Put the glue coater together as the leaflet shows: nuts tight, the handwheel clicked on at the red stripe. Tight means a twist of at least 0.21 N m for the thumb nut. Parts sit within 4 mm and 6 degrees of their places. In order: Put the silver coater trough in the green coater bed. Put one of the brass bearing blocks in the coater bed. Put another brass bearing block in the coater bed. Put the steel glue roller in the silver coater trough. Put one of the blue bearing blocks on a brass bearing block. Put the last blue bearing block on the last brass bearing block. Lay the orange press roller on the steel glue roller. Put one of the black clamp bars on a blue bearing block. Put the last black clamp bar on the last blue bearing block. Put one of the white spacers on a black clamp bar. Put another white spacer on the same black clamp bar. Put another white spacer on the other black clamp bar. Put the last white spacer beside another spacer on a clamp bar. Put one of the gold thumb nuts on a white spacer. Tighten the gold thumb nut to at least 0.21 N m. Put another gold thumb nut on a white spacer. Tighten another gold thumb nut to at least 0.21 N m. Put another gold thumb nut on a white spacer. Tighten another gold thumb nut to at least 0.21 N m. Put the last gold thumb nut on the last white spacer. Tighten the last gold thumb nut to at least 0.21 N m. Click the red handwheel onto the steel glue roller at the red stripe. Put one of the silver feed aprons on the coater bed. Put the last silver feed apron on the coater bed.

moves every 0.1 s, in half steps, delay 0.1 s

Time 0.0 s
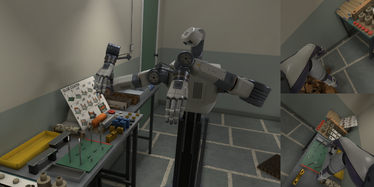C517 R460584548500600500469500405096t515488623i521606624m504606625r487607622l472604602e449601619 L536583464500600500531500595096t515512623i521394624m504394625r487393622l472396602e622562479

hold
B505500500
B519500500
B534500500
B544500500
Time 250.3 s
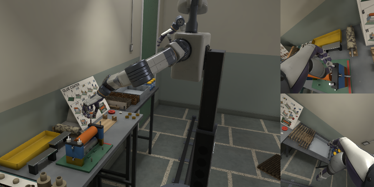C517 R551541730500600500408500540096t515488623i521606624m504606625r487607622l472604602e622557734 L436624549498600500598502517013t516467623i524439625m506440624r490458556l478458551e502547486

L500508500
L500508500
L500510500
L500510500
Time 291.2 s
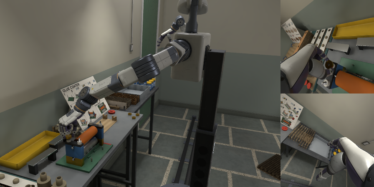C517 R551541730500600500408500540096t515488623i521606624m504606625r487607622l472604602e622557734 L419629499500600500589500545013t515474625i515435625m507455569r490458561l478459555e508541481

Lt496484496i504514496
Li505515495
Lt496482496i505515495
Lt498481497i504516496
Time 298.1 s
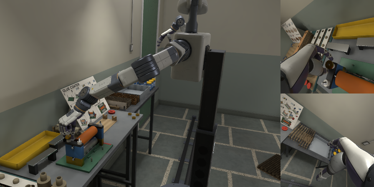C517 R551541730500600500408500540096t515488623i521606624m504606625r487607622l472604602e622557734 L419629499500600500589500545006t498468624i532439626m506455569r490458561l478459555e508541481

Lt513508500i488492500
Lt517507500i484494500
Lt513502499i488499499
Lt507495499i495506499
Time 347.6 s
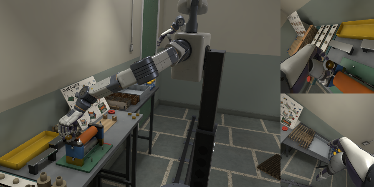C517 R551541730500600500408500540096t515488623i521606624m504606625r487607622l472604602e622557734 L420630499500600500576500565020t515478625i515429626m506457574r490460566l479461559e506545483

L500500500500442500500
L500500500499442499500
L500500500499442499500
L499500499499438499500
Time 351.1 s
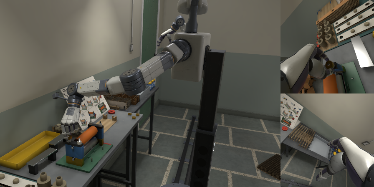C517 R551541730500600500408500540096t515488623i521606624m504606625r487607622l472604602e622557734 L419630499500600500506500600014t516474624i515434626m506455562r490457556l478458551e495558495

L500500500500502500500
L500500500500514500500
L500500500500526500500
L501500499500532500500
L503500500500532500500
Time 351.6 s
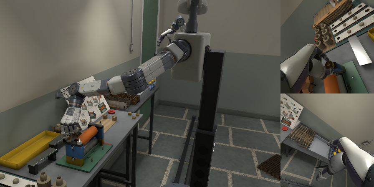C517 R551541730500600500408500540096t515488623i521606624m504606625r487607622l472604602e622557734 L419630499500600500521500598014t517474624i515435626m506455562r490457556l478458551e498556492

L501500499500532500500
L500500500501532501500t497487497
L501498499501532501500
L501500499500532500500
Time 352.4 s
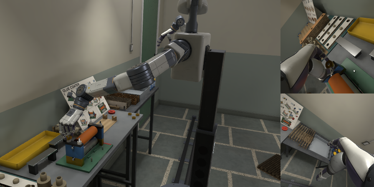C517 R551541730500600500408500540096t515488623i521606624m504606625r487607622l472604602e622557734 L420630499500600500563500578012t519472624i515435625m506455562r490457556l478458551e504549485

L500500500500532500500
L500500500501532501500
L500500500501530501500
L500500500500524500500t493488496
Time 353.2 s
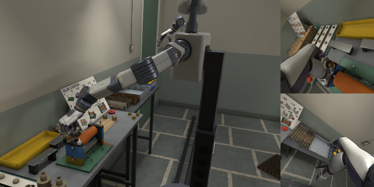C517 R551541730500600500408500540096t515488623i521606624m504606625r487607622l472604602e622557734 L420630499500600500584500555013t520472625i515435626m506455562r490457556l478458551e508543482

L500500500501512499500
L500500500500512500500
L501500501500512500500
L501500501500512500500
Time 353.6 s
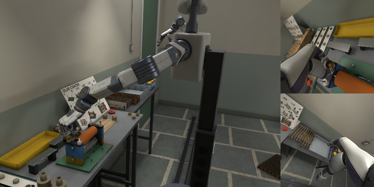C517 R551541730500600500408500540096t515488623i521606624m504606625r487607622l472604602e622557734 L420630499500600500588500548013t520472625i515434626m506455562r490457556l478458550e508542481

hold
hold
L500500500500500500500t493492497i502511497
Lt498498499i501503499
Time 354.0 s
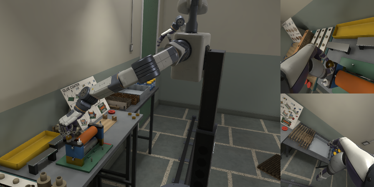C517 R551541730500600500408500540096t515488623i521606624m504606625r487607622l472604602e622557734 L420630499500600500589500546013t520472625i515434626m506455562r490457556l478458551e509541481

Lt500501500i500499500
Lt500503500i500497500
Lt499505500i500495500m500500501
Lt497505500m500501505r500501502l500501501
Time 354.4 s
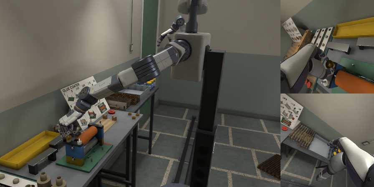C517 R551541730500600500408500540096t515488623i521606624m504606625r487607622l472604602e622557734 L420630499500600500589500546018t520476625i515431626m506455563r490457556l478458550e509541481

Lt496502500i500498500m500501506r500502506l500502505
Lm500500506r500502504l500502504
Lm500500503r500502506l501501506
Li500501500m500500502r500501505
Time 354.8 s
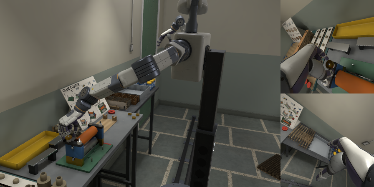C517 R551541730500600500408500540096t515488623i521606624m504606625r487607622l472604602e622557734 L420630499500600500589500546021t516478625i515428626m506455569r490459561l478461555e509541481

Lt499500500m500500502l501500504
Lm500500502r500500502l500500502
Lm500500502r500500501
Lm500500502r500500501
Lm500500502
Lm500500502
hold
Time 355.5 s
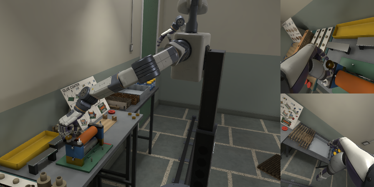C517 R551541730500600500408500540096t515488623i521606624m504606625r487607622l472604602e622557734 L420630499500600500589500546020t515478625i515429626m506456573r490460566l479461559e509541481

hold
L500500500500494500500m500500501
L500500500500476500500
L499500501500458500500
L499500501500450500500
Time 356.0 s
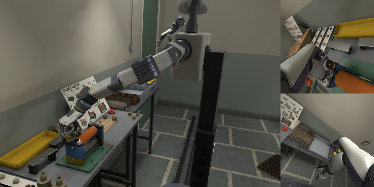C517 R551541730500600500408500540096t515488623i521606624m504606625r487607622l472604602e622557734 L420630499500600500583500556020t515478625i515429626m506456574r490460566l479461559e507544482

L499500501500446500500
L499500499500444500500
L499500499499442499500
L500500500499442499500
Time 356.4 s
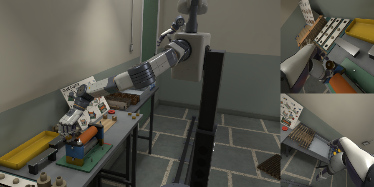C517 R551541730500600500408500540096t515488623i521606624m504606625r487607622l472604602e622557734 L420630499500600501555499584020t515478625i515429626m506456574r490460566l479461559e503551487

L500500500500440500500
L500502500500438500500
L500500500499444499500
L500500500499468499500
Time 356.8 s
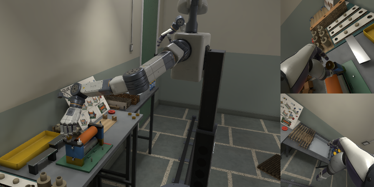C517 R551541730500600500408500540096t515488623i521606624m504606625r487607622l472604602e622557734 L420630499500600501513499599020t515478625i515429626m506456574r490460566l479461559e497559494

hold
hold
hold
hold
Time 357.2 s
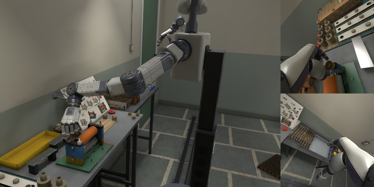C517 R551541730500600500408500540096t515488623i521606624m504606625r487607622l472604602e622557734 L420630499500600500504500600020t515478625i515429626m506456574r490460566l479461559e496560495

hold
hold
hold
hold
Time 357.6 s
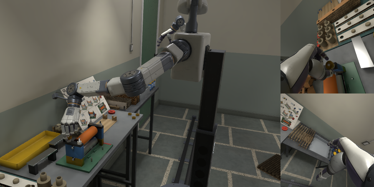C517 R551541730500600500408500540096t515488623i521606624m504606625r487607622l472604602e622557734 L420630499500600500504500600020t515478625i515429626m506456574r490460566l479461559e496560495

Lt500495500i500506500
hold
Lt500495500i500507500
Lt500500499i501507500
Lt500498499i500503499
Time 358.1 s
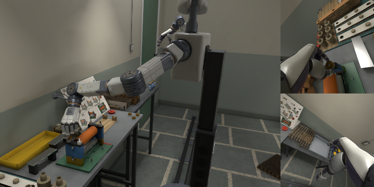C517 R551541730500600500408500540096t515488623i521606624m504606625r487607622l472604602e622557734 L420629499500600500505500600014t515475625i515434626m506456574r490460566l479461559e496560495

Lt500493499i501507498m500500499r500500499
Lt501487497i502511496m500500497r500500497l500500497
Lt501485497i502513496l501500497
Lm500500497r500500497
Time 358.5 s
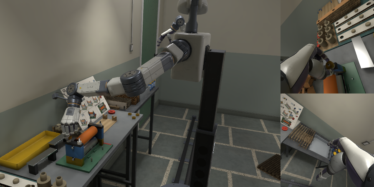C517 R551541730500600500408500540096t515488623i521606624m504606625r487607622l472604602e622557734 L420630499500600500504500600013t515475624i515436625m506456573r490460564l479461558e496560495

Li502513496m500500497r500500497l501499498
Lm500500497l500500498
Lm500500497r500500497l500500498
Lm500500497r500500497l500500498
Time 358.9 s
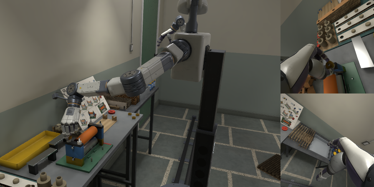C517 R551541730500600500408500540096t515488623i521606624m504606625r487607622l472604602e622557734 L420630499500600500504500600013t515474624i515436625m507456569r490460560l479460555e496560495

hold
Lm500500497r500499498l500499498
hold
Lm500500497r500499498l500499498
hold
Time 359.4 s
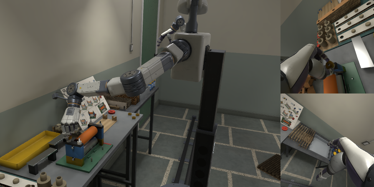C517 R551541730500600500408500540096t515488623i521606624m504606625r487607622l472604602e622557734 L420630499500600500504500600013t515474624i515436625m507456564r490459557l479459552e496560495

hold
Lm500499499r499498499l500499500
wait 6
L500500500500508500500
L500500500500532500500
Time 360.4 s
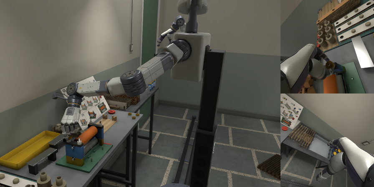C517 R551541730500600500408500540096t515488623i521606624m504606625r487607622l472604602e622557734 L420630499500600500505500600014t515474624i515436625m507455563r490457556l478458551e496560495

L500500500500552500500
L500500500500562500500
L500500500500562500500t497486496
L500500500500560500500t494486496
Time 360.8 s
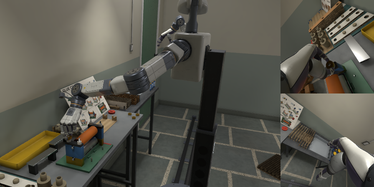C517 R551541730500600500408500540096t515488623i521606624m504606625r487607622l472604602e622557734 L420629499500600500541500591014t520474625i515436625m507455563r490457556l478458551e502553488

L501502499500558500500
L503500497500556500500t492488497i502514496
L504500496500552500500
L503500497501552499500
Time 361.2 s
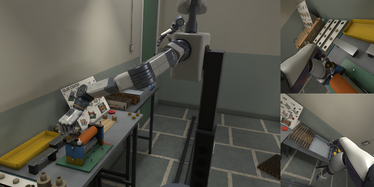C517 R551541731500600500408500540096t515488623i521606624m504606625r487607622l472604602e622557734 L419630499500600499574500567013t519473624i515436625m507455563r490457556l478458551e507546483

L499500499501546499500
L500500500500528500500
L500500500
Lt492488496
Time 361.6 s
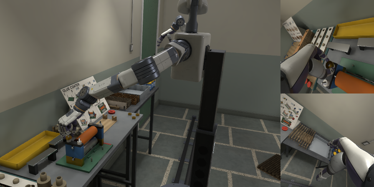C517 R551541730500600500408500540096t515488623i521606624m504606625r487607622l472604602e622557734 L419629500501600500589500546013t519473624i515435626m507455563r490457556l478458551e508542481

hold
L501500499500500500500t496492498i502510497
Lt500498500i500502500
Lt501502500i500498500
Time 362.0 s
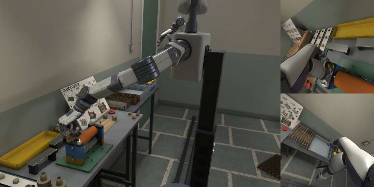C517 R551541730500600500408500540096t515488623i521606624m504606625r487607622l472604602e622557734 L419630500500600500589500545012t516473624i515436626m507455563r490457556l478458551e508543481

Lt501504500i500496500
Lt500506500i500493500m500500501r500500501l500500501
Lt499505500m500501505r500502504l500502503
Lt498501500i500497500m500502507r500501503l501503504
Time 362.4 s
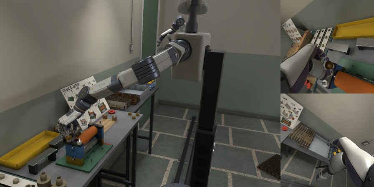C517 R551541730500600500408500540096t515488623i521606624m504606625r487607622l472604602e622557734 L419629500501600500589500545020t517478624i515430626m507455563r490457557l478458552e508542481

Lt498499500m500502508r500502506l500501504
Lm499500506l500500503
Lm499500504r500500504l500500503
Lr500500502
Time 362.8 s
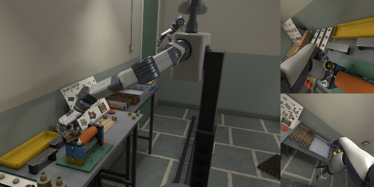C517 R551541730500600500408500540096t515488623i521606624m504606625r487607622l472604602e622557734 L419630500501600500589500546020t516478624i515428626m506457572r490460563l478460557e508542481

Lr500500502
Lm500499501r500500502l501500501
hold
hold
Ll500501501
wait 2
L501500499500494500500
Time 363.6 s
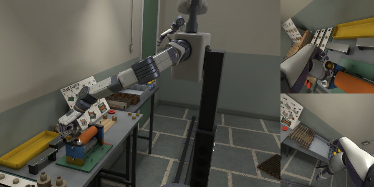C517 R551541730500600500408500540096t515488623i521606624m504606625r487607622l472604602e622557734 L419629500501600500589500546020t515478624i515428626m506456574r490460566l479461560e508542481

L501500499500474500500
L501500501500458500500
L503500503500450500500
L501500501500448500500
